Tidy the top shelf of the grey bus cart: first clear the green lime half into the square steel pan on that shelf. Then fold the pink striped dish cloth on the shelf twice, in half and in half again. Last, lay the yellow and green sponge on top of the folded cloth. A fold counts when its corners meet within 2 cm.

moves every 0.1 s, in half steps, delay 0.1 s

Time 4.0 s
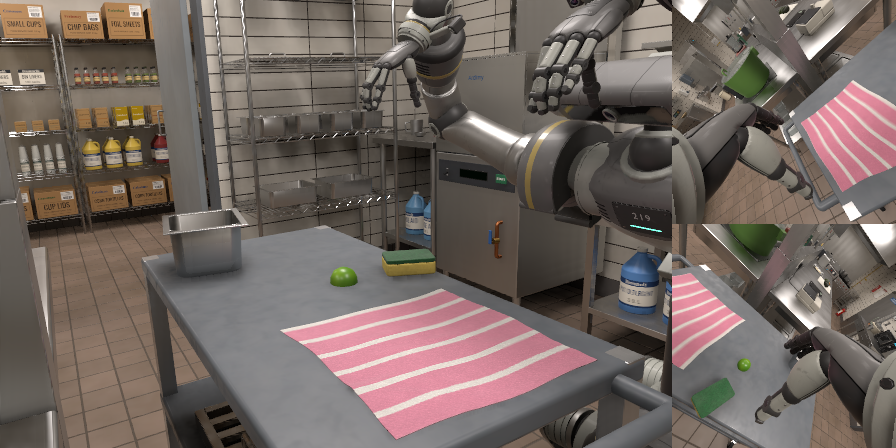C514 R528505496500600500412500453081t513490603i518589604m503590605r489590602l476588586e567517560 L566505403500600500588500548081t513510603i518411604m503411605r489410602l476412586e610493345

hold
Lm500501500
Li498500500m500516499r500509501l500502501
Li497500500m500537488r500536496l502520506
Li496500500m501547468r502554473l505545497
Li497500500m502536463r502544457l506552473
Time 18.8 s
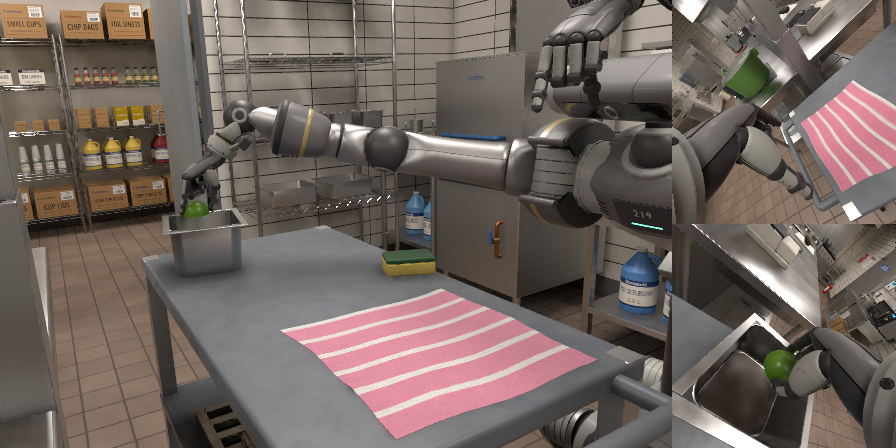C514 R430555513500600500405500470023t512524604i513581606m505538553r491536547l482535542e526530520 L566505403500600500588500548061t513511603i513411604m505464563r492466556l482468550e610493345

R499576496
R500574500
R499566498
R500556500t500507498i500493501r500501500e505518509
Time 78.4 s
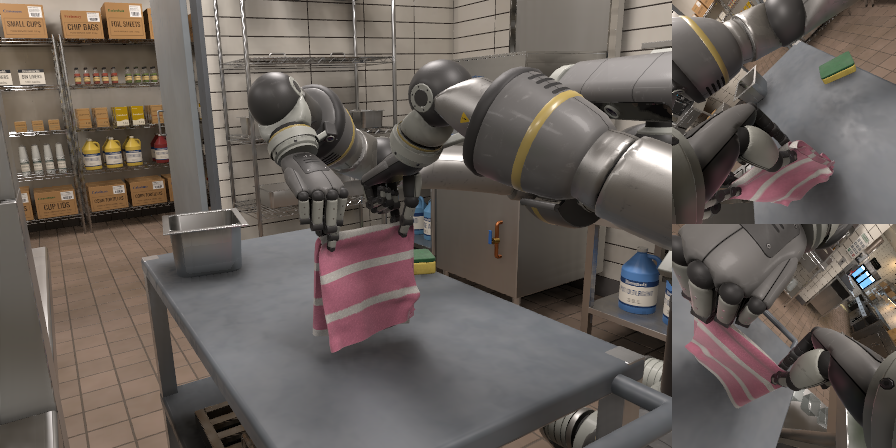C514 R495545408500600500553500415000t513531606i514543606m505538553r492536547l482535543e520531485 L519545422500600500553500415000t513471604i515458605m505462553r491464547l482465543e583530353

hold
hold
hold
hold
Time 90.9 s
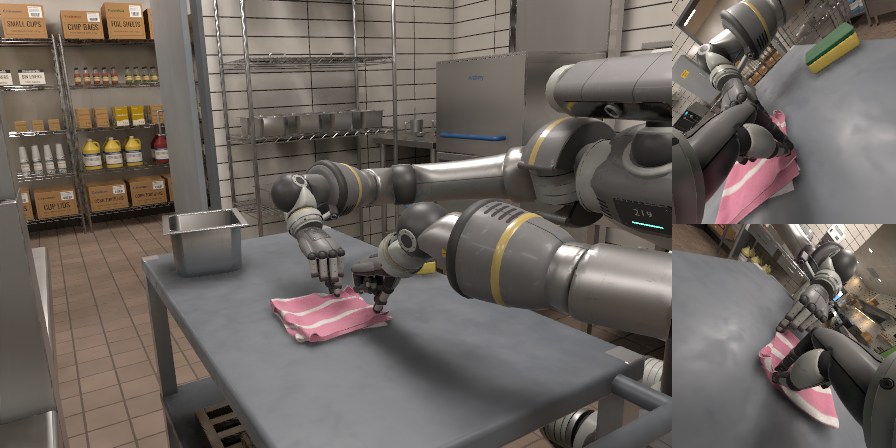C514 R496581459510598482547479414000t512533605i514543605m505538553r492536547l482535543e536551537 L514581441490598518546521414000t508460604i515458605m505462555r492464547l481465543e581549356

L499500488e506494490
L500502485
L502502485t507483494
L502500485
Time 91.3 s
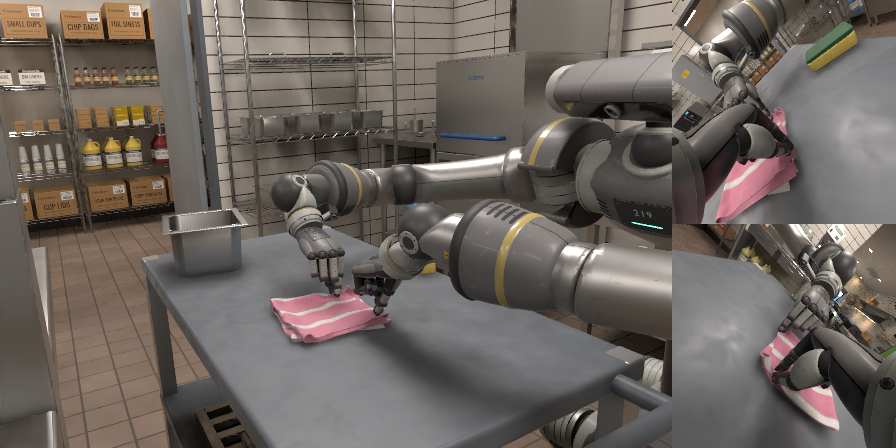C514 R496581459510598482547479414000t512533605i514543605m505538553r492536547l482535543e536551537 L514581439490598518546521414000t508460604i515458605m505461555r492464547l481464543e581548355

L500500485
L500502492
L499502496
hold
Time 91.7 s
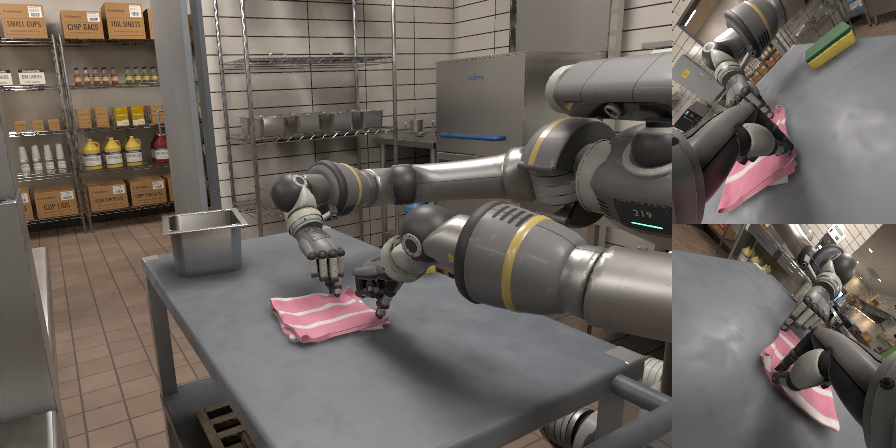C514 R496581459510598482547479414000t512533605i514543605m505538553r492536547l482535543e536551537 L514581436490598518546521414000t508461604i515458605m505461555r492464547l481464543e583549353

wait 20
L503502495
L506502490
L506502490
L506500490
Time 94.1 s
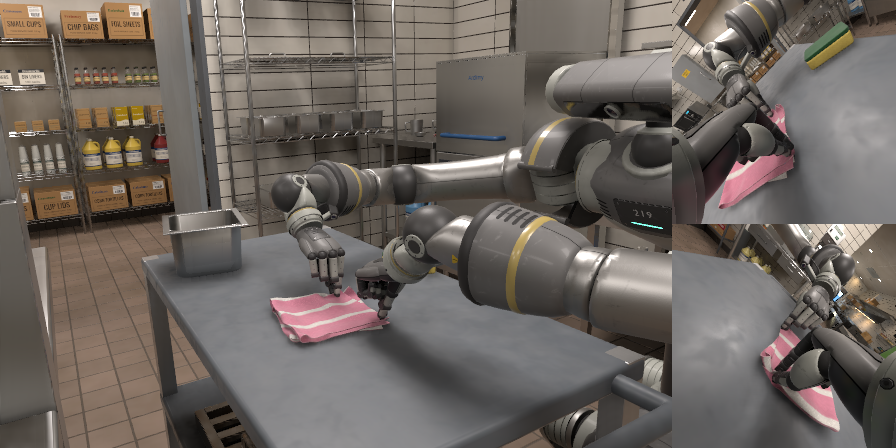C514 R496581459510598482547479414000t512533605i514543605m505538553r492536547l482535543e536551537 L515581435490598518546521414000t508461604i515458605m505461555r492464547l481464543e584549352

L508500490
L508502490
hold
hold
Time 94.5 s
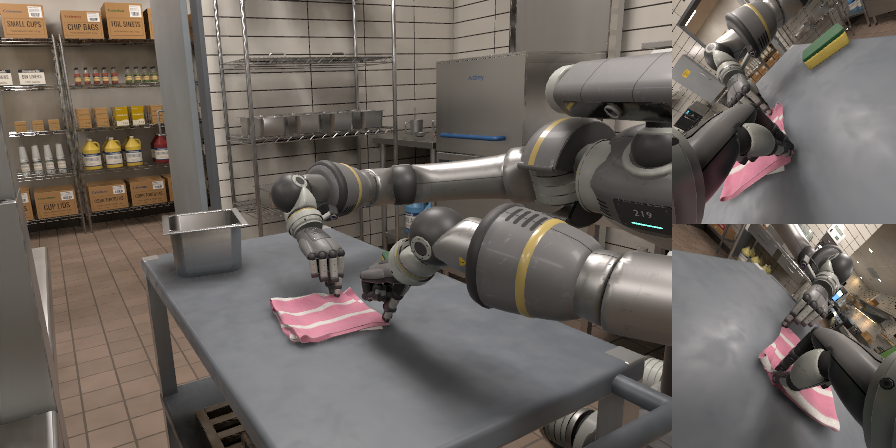C514 R496581459510598482547479414000t512533605i514543606m505538553r492536547l482535543e536551537 L517581433490598518546521414000t508461604i515458605m505461555r492464547l481464543e585549350

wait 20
Rt503516494i503484493
Rt502509496i501491496m500499502r500500501l500500501
Rt502496499i500504499m500498506r500499503l500498504
Rt501488500i499511499m500499506r500498507
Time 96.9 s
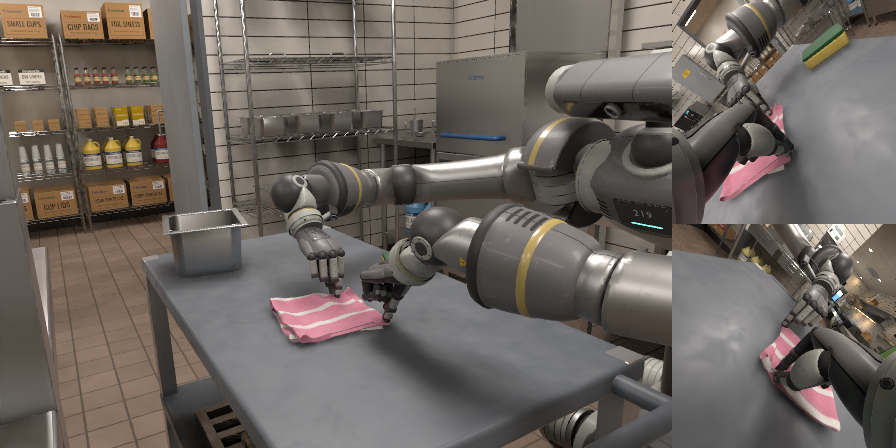C514 R496581459510598482547479414000t511534604i514545606m505538553r492536547l482535543e536551537 L517581433490598518546521414000t508461604i515458605m505461555r492464547l481464543e585549350

Rt502487501i499512500r500499505l501498505
Rt501486501i499511500m500500502
Rt501487501i499504500m500500502r500500502l500500503
Rt501488501i500501500
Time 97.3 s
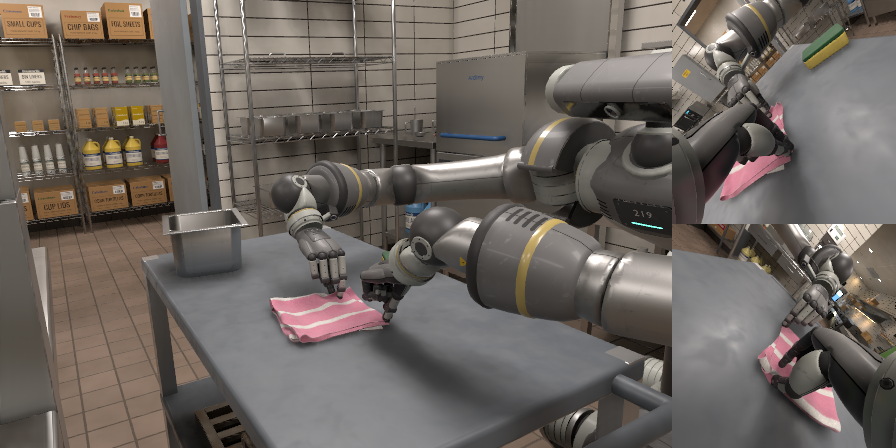C514 R496581459510598482547479414006t512527603i513556605m505536559r492534553l482533548e536551537 L517581433490598518546521414000t508461604i515458605m505461555r492464547l481464543e585549350

Rt501489502m500500502r500500502l500500501
Rm500500502r500500501
R500504500t501491502i500499500
R501494502
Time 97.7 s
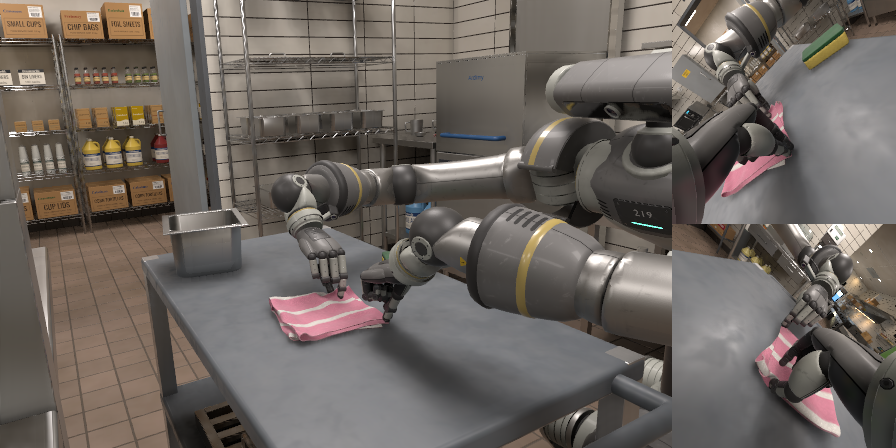C514 R496581459510598482547479414012t513522603i513557605m505536561r492534555l482533550e536551537 L517581433490598518546521414000t508461604i515458605m505461555r492464547l481464543e585549350

R499480502
R498464501t500495501
R502458499t499503500
R502474499t499507500
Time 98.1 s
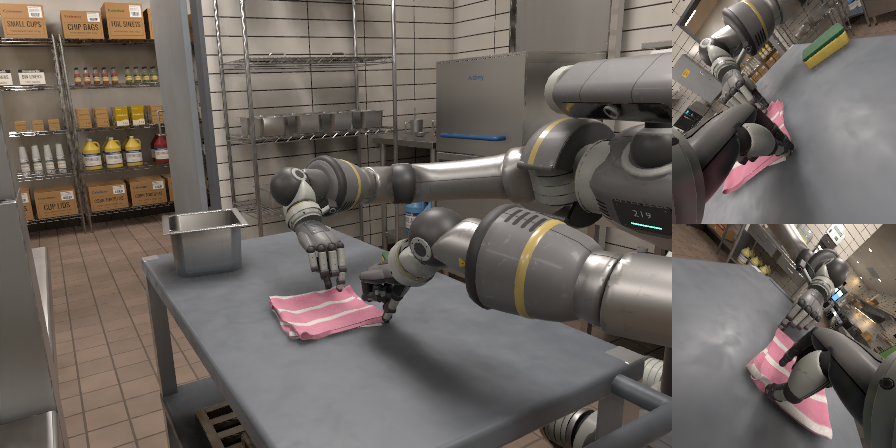C514 R496577459510598482547480414019t514515605i513557605m506536562r492534555l482533550e535550536 L516581433490598518546521414000t508461604i515458605m505461555r492464547l481464543e585549350

hold
hold
Lt505498500i500499500
Lt506482494i502514494l501501500
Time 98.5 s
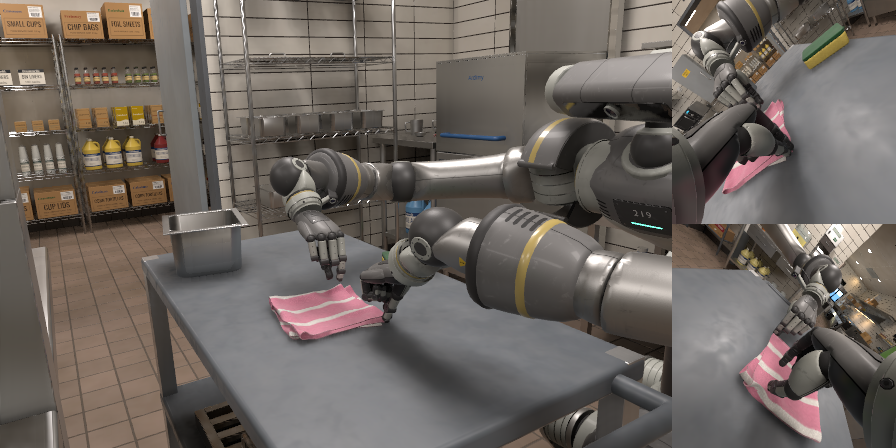C514 R496574459510598482547479414013t513521605i513557605m506536562r492534555l482533550e535549536 L516582433490598518546521414000t508461604i515458605m505461555r492464547l481464543e585549350

Lt506481493
hold
Li502515493
Ll500499500
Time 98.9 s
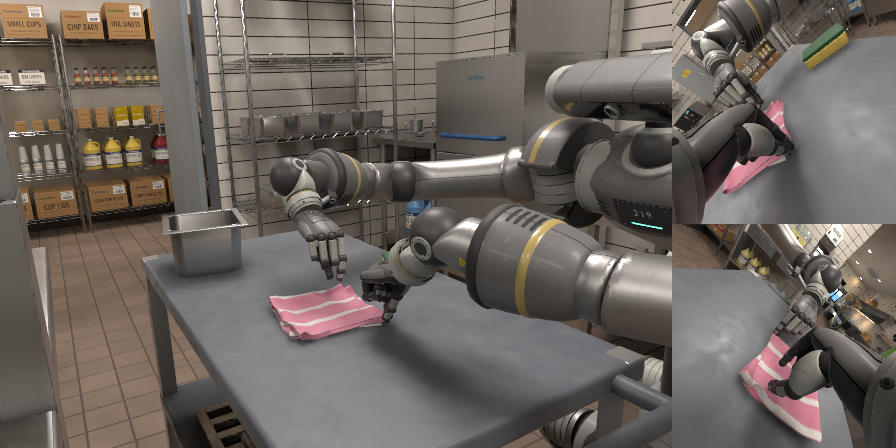C514 R496573459510598482547479414012t513521605i513557605m506536562r492534555l482533550e535549536 L516581433490598518546521414000t508460604i515459605m505461554r492464547l482465543e585549350

R497500497 L500500500
R486496479498500499500 L500496500i502513494
R474494459495500497500 L500492500
R466492445495500497500e469502446 L500490500t505502501i499497501m500502501r500501501l500501501
R464490437495500497500e467498439 L500490500t505503501m500502504r500501504l500502503
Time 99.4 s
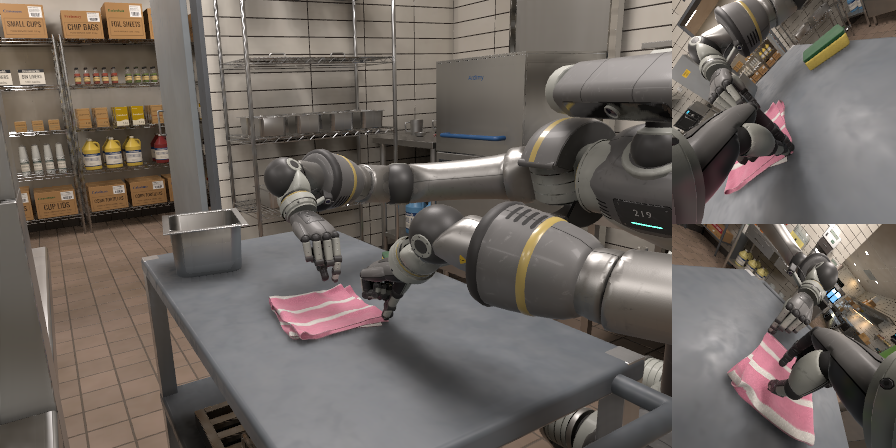C514 R493573455511597480547477414012t513521605i513557605m506536562r492534555l482533550e532550532 L516580433490598518546521414000t508460604i515460605m505461554r492464547l482464543e585549350

R469490430493500498500 L499490498502500501500m500502505r500502505l501502505
R480494427493500498500 L497492495507500504500t504501499i501500500m500501505r500501505
R499498426493502498500 L494496491512500507500t504498499i501502500m500500504r500501504l500501503
R516502427493502498500 L491498490517500508500t504497498i501503499
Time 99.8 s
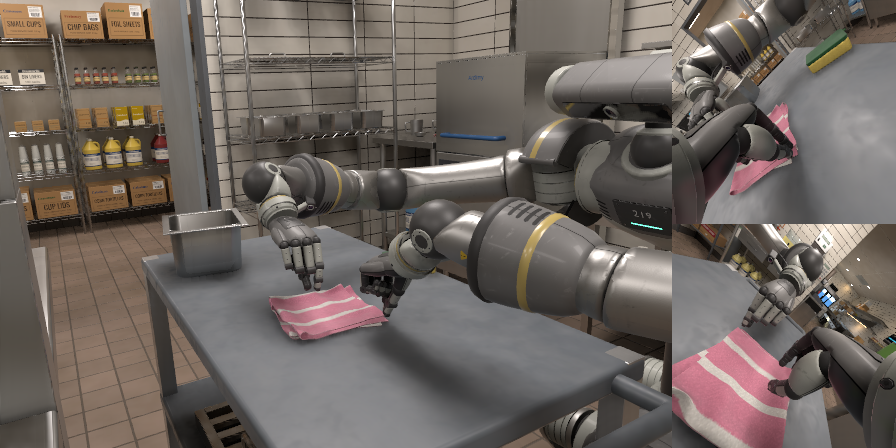C514 R487571440513596476546473416012t513521605i513557605m506536562r492534555l482533550e526550518 L516578432489597520546523414000t509464605i514456606m505463559r492466552l482467547e586549349

R526506429493500496500 L489498489519500509500t503495499i500504499m500500501r499500500e518528489
R529508432493500496500 L489502489520500511500t503496499i500502499m500500499r500500499l500500499
R525516448 L492506492515500508500t503497499i500501500l501500500
R516522467498500499500 L495510495510500506500t504496498
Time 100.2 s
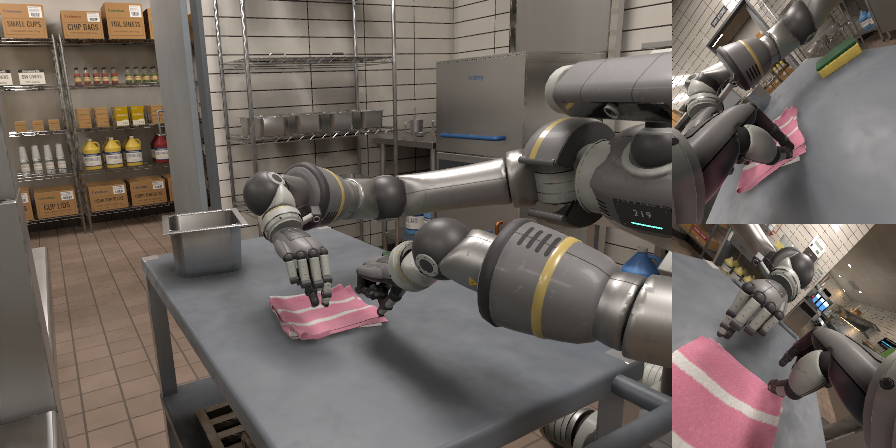C514 R492572424516594471545467417012t513521605i513557605m506536562r492534555l482533550e524553510 L514578431482593533544538418000t509464604i515458605m505463561r491466554l482467549e589555347

R508514483 L495506497i501503499m500500499r500499499l500499499
Lt503496499m500500498r500499498
hold
Ll500500499
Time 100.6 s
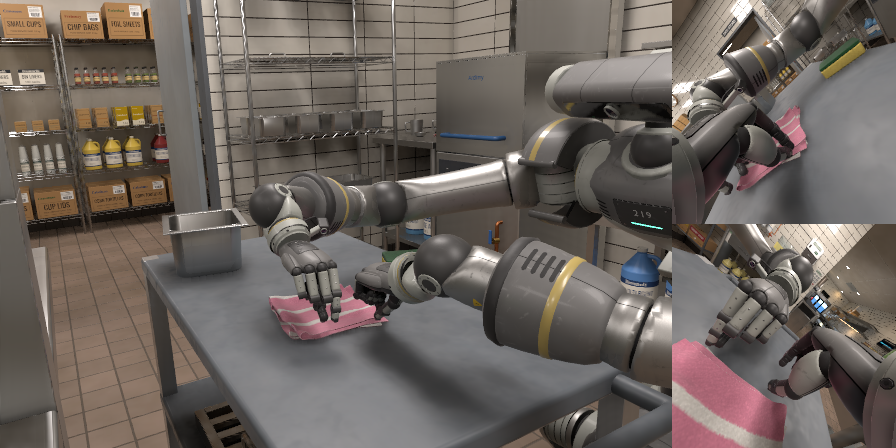C514 R494574419516594470545466417012t513521605i513557605m505536562r492534555l482533550e523555508 L513579430480591537543542420000t509464603i516458605m505463559r492466553l482467548e590559347

Lm500500499
L500500500
R499500502 L501500502
Lr500500499
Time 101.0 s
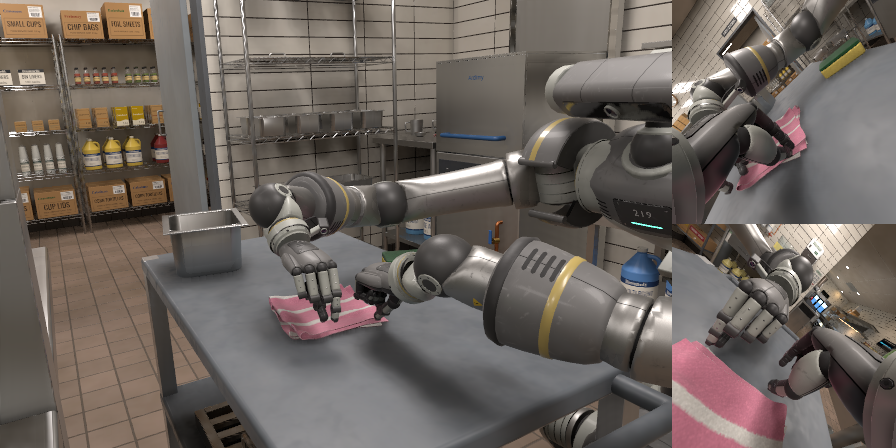C514 R494574420516594470545466417012t513521605i513557605m506536562r492534555l482533550e524555508 L513579430480591537543542420000t509463604i516458605m505463558r492465552l482467547e590559347

L502500501t503497499
R500502500 Li500502499
hold
Li501502499
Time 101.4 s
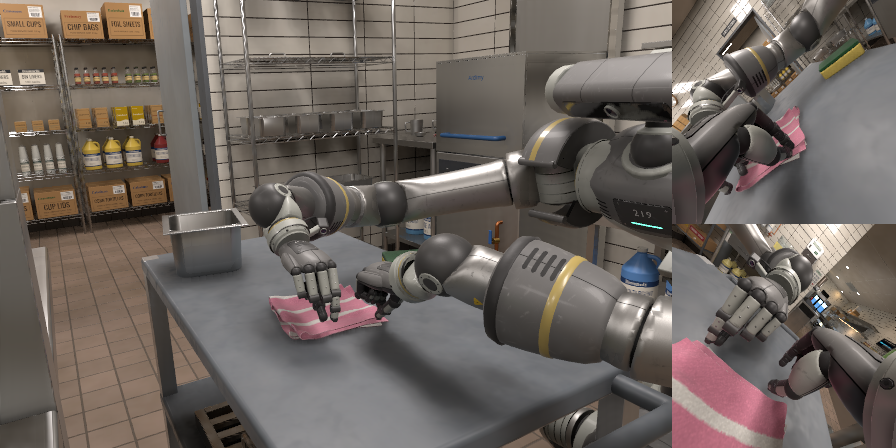C514 R494575420516594470545466417012t513521605i513557605m506536562r492534555l482533550e524555508 L513579430480591537543542420000t509463604i516458605m505463558r492465551l482467547e590559347

R499500498502500501500e498488499 L499500502498500499500t502500499i501500500r500500501
R497498497508500506500 L497498505495500497500t502507500i499494501m500500502r500500502l501500501
R495494495515500510500 L494494510490500494500t502515500i498486501m500500504l500500501
R494496491522500513500 L493494512485500492500t502516501i498485501m500500505l500500501
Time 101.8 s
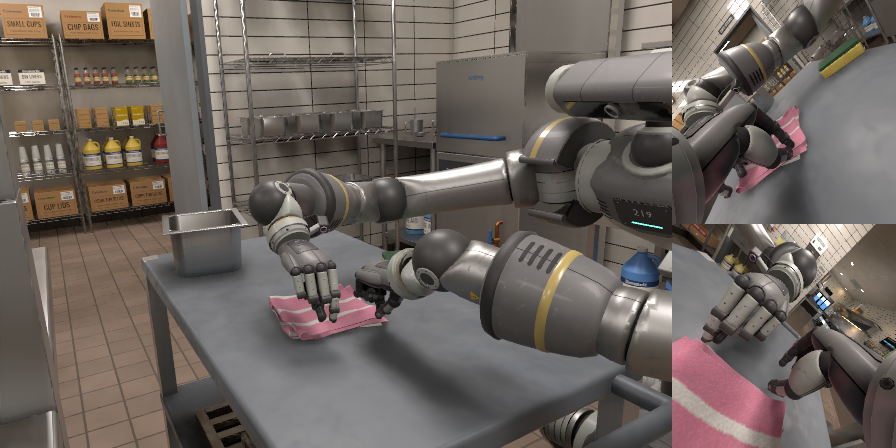C514 R493574420514596474546471416012t513521605i513557605m506536562r492534555l482533550e523553508 L513579431481592535543539419000t510466603i516454606m505463559r492466552l482467547e590557347

R493496489524500512500 L492494515483500490500t501511501m500500503r500500502l500500501
R494498491522500511500 L493496512485498492500t500504500i498496499l500500501
R495506495517500508500 L496500509490500494500t500501500l500500501
R497514497 L499508504495500497500r500500501l500500501
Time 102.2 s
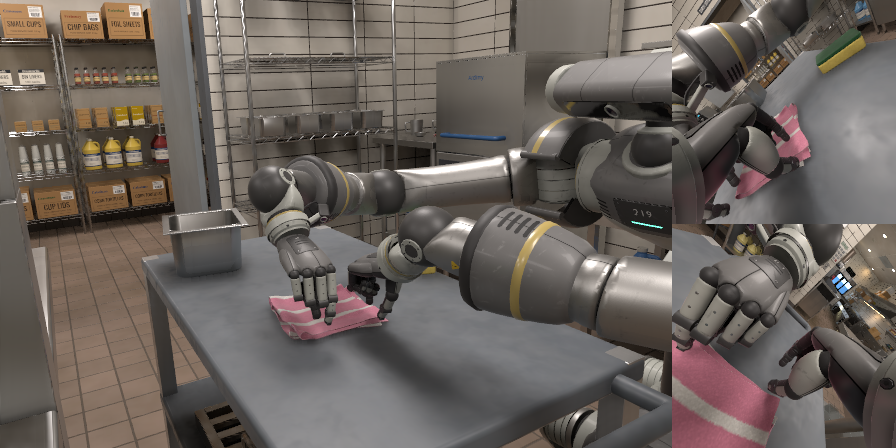C514 R491574418506599490547488413012t513521605i513557605m506536562r492534555l482533550e521548503 L511578433487596524546527415014t512479604i514442606m505463562r492466554l482467548e585551351

R499514498502500501500 L499512502t501500500
Lr500501501l501501501
hold
Lt500499500
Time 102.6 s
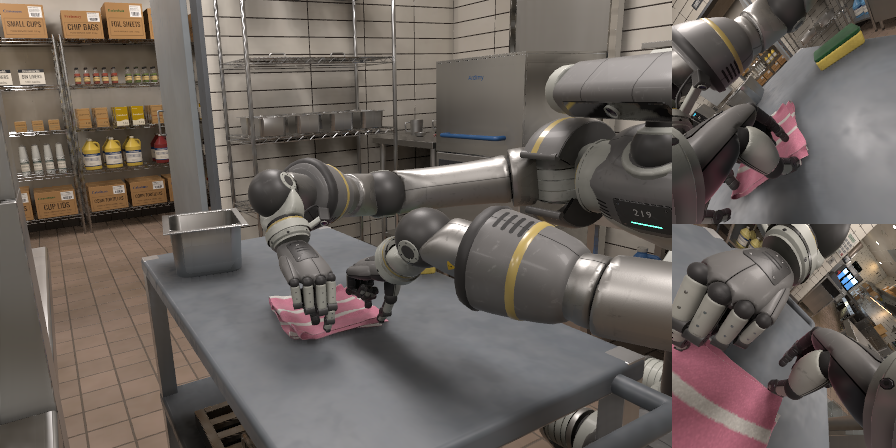C514 R491576418504600492548491413012t513521605i513557605m506536562r492534555l482533550e521548502 L511579434488597523546526415014t512479604i513442605m505463562r492466555l482467549e584551352

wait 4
L499500498
hold
hold
R500502500 Lt500500501
R500512500 L501502502
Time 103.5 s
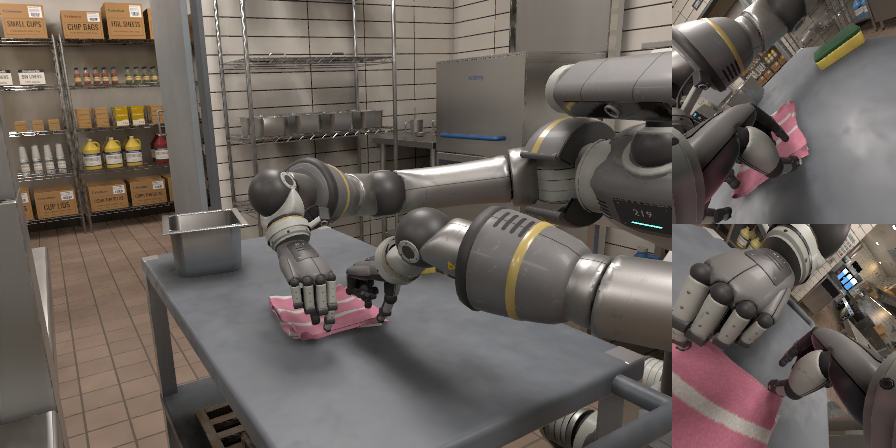C514 R491576418504600492548491413012t513521605i513557605m506536562r492534555l482533550e521548502 L511579434488597523546526415013t512478604i513442605m505463562r492466555l482468550e584551352

R500522500 L499504502
R500524500 L499506502
R500520500 L498506501
R500514500 L500506500
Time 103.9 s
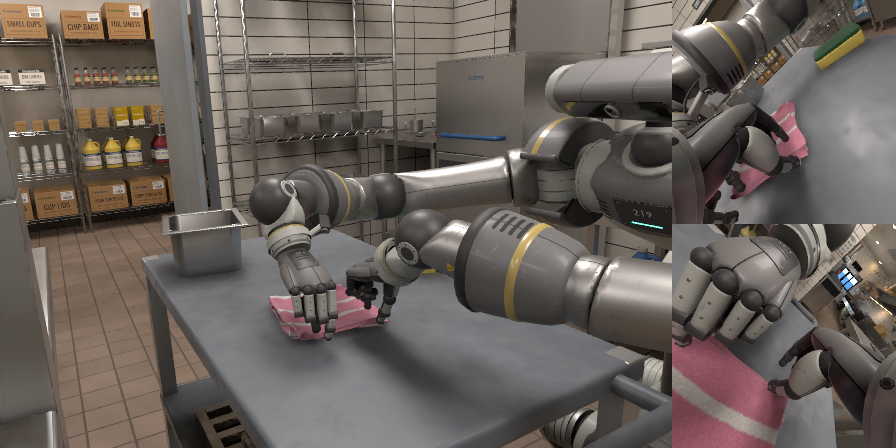C514 R491580418505600492547491412012t513521605i513557605m506536562r492534555l482533550e521550502 L511580434488597523546526415013t512479605i513442605m505463562r492466555l482468550e584551352

R500510500 L500506500i499500500
hold
Rt500500499 Lt501500500i500501500
L502504501i500501500
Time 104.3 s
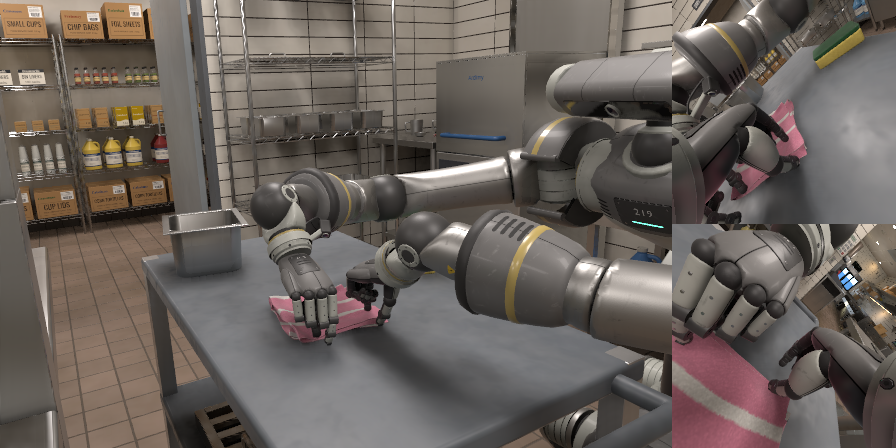C514 R491581418504600492548491413012t512522605i513557605m505536562r492534555l482533550e522551502 L511581434488597523546526415013t512478605i513442605m505463562r492466555l482468550e584551353

L505504503
L507504504t501501500
L507504504
R500506500t500500501 L509502504
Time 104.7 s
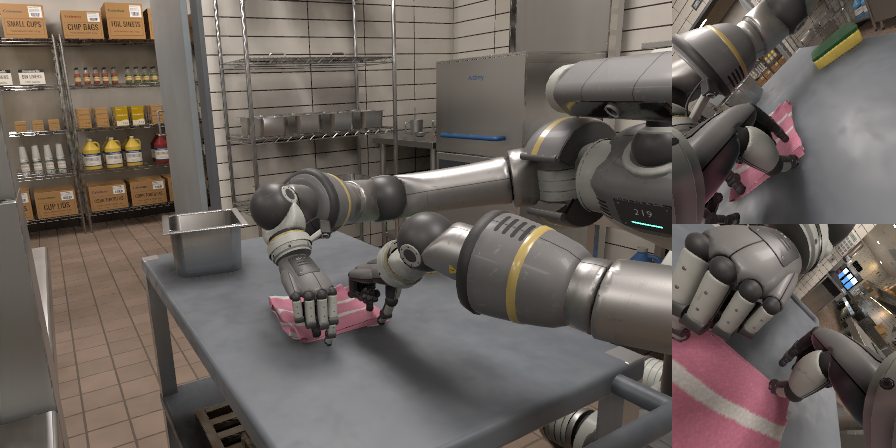C514 R491581418504600492548491412012t513522604i513557605m506536562r492534555l482533550e522551502 L512581435488597523546526415011t512476604i513443605m505463562r492466555l482468550e584552352

L509502504t502503500
L505502505e499492498
Lt502504501
hold
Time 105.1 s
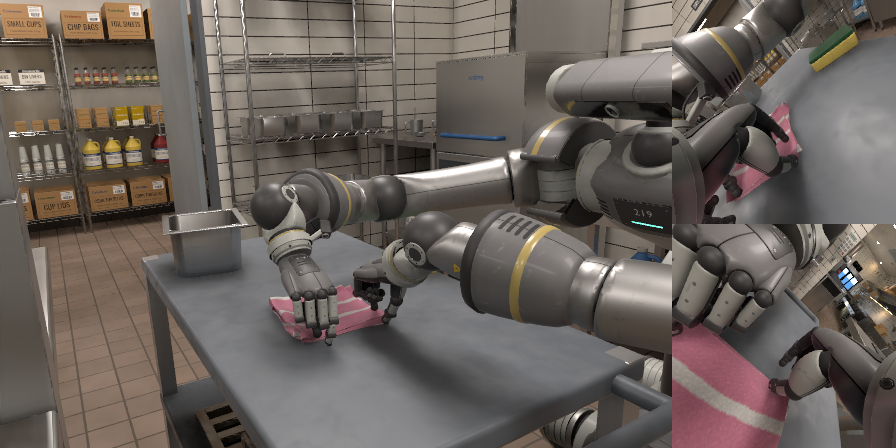C514 R492581418504600492548491412011t513523604i513557605m506536562r492534555l482533550e522551502 L514581435488597523546526415011t512476604i513443605m505463562r492466555l482468550e584551352

Rt500498501 Lt502503501
R499504498 L500500500
R498488499 L499486498t503504501
R498470501 L497470497495500497500
R500456500e498474501 L494460493486500493500t500501500
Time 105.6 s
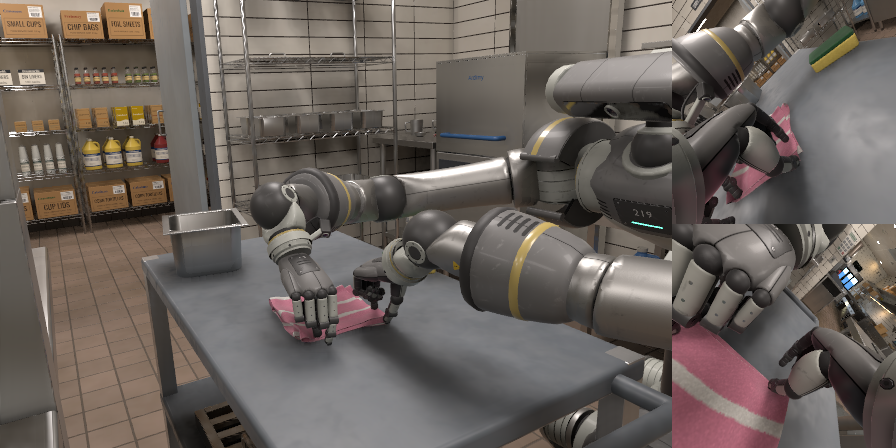C514 R491581418504600492548491412012t513522605i513557605m506536562r492534555l482533550e521551502 L514580435488597523546526415013t513479605i513443605m505463562r492466555l482468550e584550351

R502452501t500500499 L491462490478500489500t499498500
R500462500 L489472489480500489500t498498500
R499476498 L491480490485500490500t499498500
R499488498 L494490493490500494500
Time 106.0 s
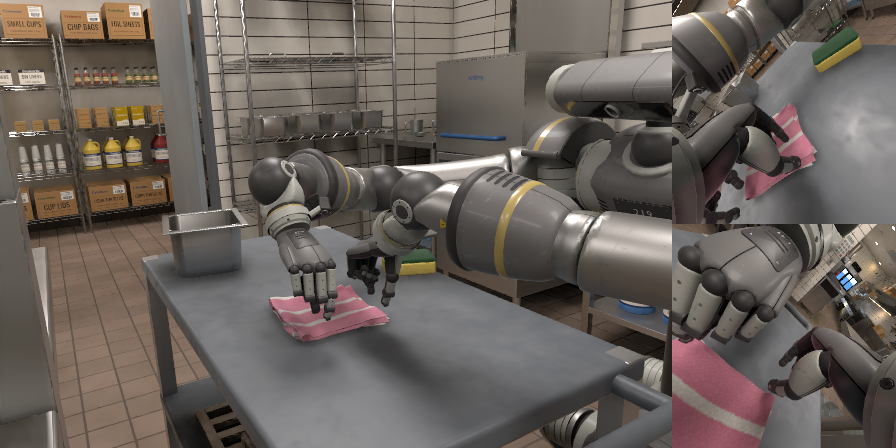C514 R491571418504600492548491412012t513522605i513557605m506536562r492534555l482533550e521546501 L512572433494599511547512413014t513479605i513443605m505463562r492466555l483468550e581541355

R500494500
L500500500
L500500500
hold
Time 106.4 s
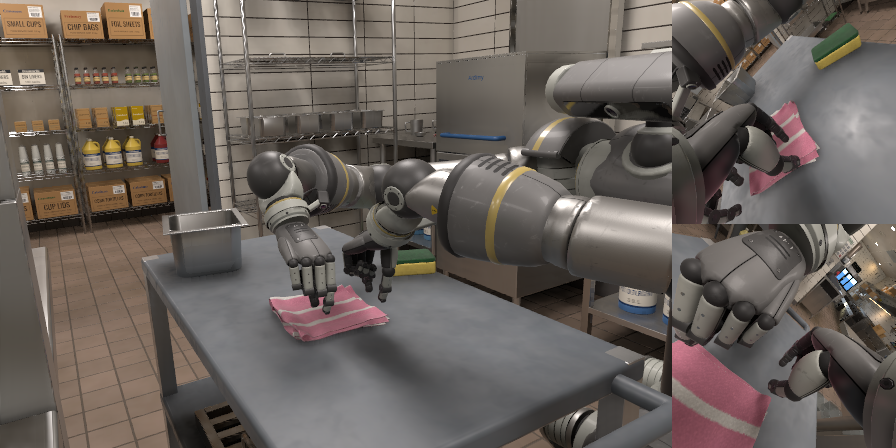C514 R491570418504600492548491413012t513522604i513557605m506536562r492534555l482533550e521545501 L512571432497600506547507412013t513478605i513443605m505463562r492466555l482468550e580538357

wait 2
R502500499
hold
R500500500
hold
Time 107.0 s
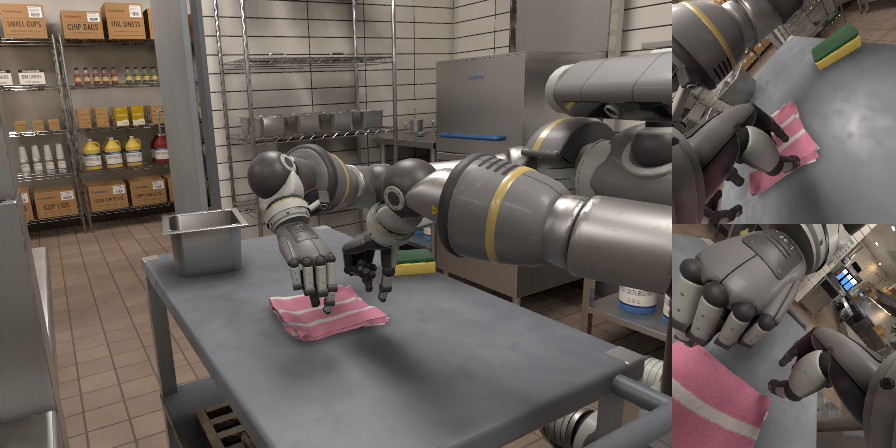C514 R492569418504600492548491413012t513522604i513557605m506536562r492534555l482533550e521545501 L512571432497600506547507412013t513478605i513443605m505463562r492466555l483468550e580538357

hold
R495500520 L501502502
R487500545 L501502504502500501500
R480500565498500499500 L504502507505500503500
R479502576495500497500 L504502507507500502500
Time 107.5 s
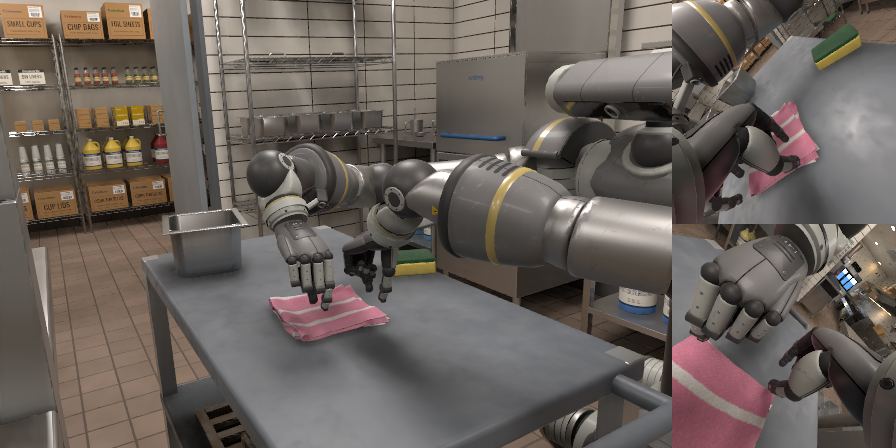C514 R490569423504600492547491412012t513522604i513557605m506536562r492534555l482533550e521546504 L512571433496600507547508412013t513478605i513443605m505463562r492466555l482468550e580539357

R483504581495500497500e516500558 L504502507507500504500
R489502584495500497500 L503504510507500504500
R509504580495500497500 L505506511507500504500
R529510575495500497500 L506508513509500504500
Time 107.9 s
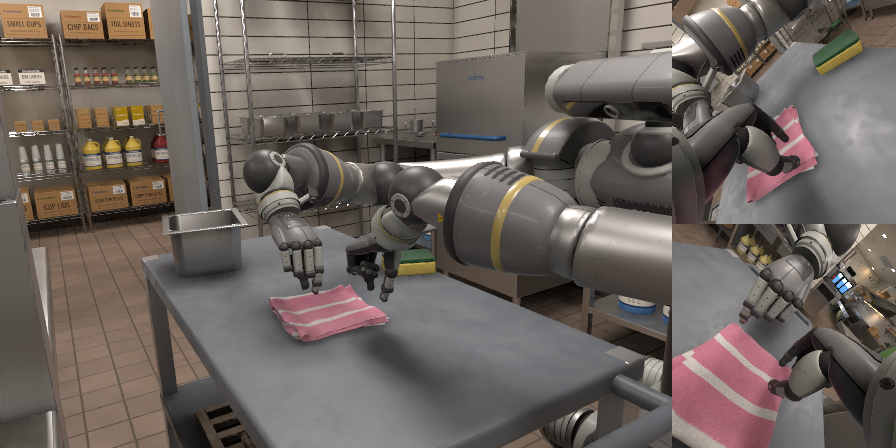C514 R487570440506599488547487413012t513522604i513557605m506536562r492534555l482533550e525546516 L513572434494599512547514413013t513478605i513443605m505463562r492466555l483468550e581541355

R545512567495500495500 L508508512510500506500
R557512557495500495500 L507510511510500506500
R561518550495500497500 L505512511510500506500
R556522545495500497500 L505516511507500504500e505514495
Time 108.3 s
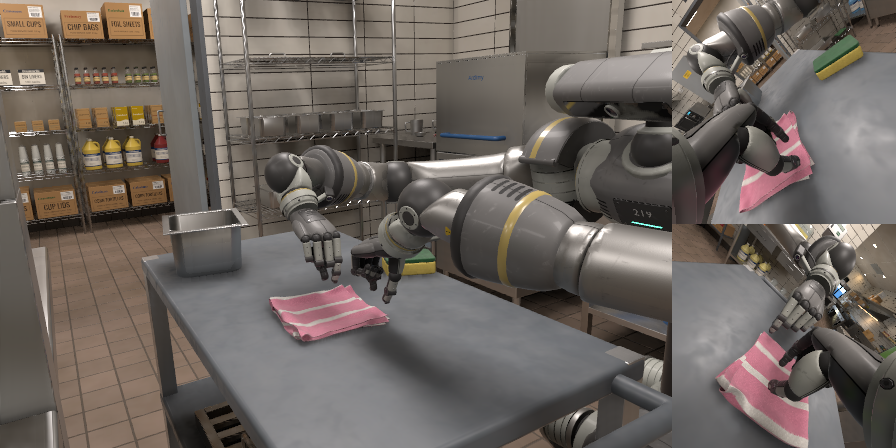C514 R496572454508598484547482413012t513522604i513557605m505536562r492534555l482533550e533548533 L514573437490598519546521414013t513478605i513443605m505463562r492466555l483468550e582545354

R537530529 L504524507505500503500e503512495
R516536512e515498519 L501530502
R502534501 L500530500
R500522500 L500522500
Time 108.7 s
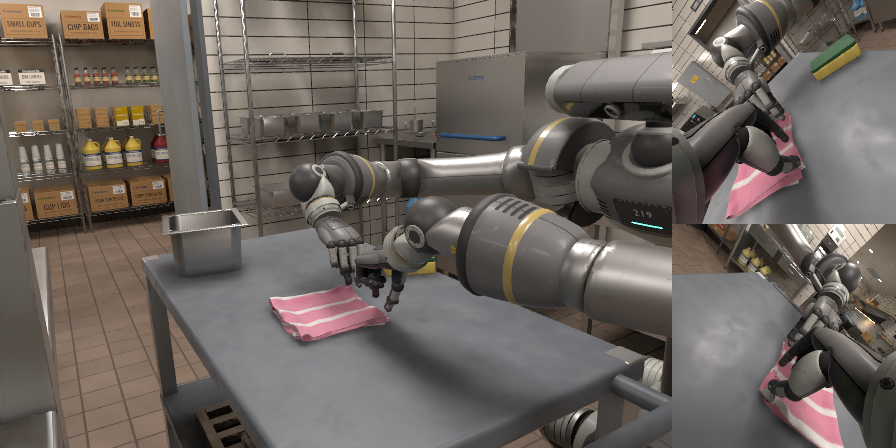C514 R504578460509598482546480414012t513522604i513557605m506536562r492534555l482533550e540548542 L514578439488597523546526415013t513478605i513443605m505463562r492466555l483468550e583548353

R500512500 L500512500
hold
L501506498
R500504500 L503504495
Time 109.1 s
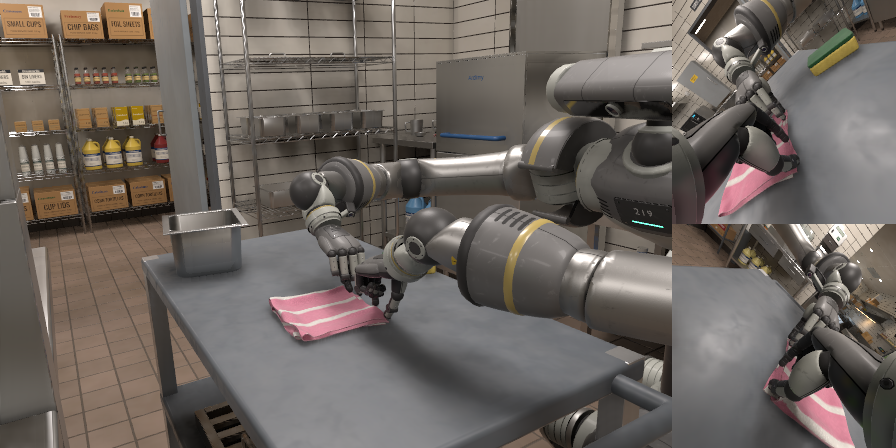C514 R504581460509598482547480414011t513522604i513557605m505536562r492534555l482533550e540548542 L514581439488597523546526415011t513477605i513443605m505463562r492466555l483468550e583550353

Rt500499501 L502504491
L502504491t500503500
Rt500499501 L502502491t500504500
L502502493
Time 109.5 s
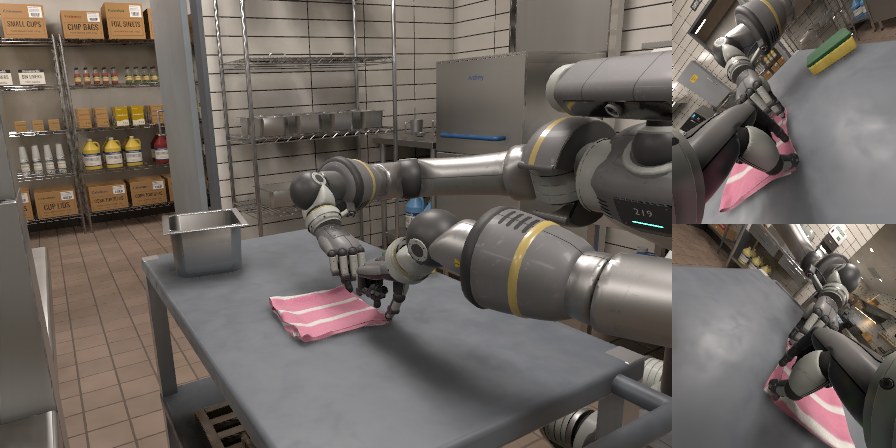C514 R504581460509598482547480414011t513523604i513557605m506536562r492534555l482533550e540548543 L515581437488597523546526415010t513475604i513443605m505463562r492466555l482468550e584550352

L502502493t500505501
L502502493
hold
Rt500498500 Lt500504501
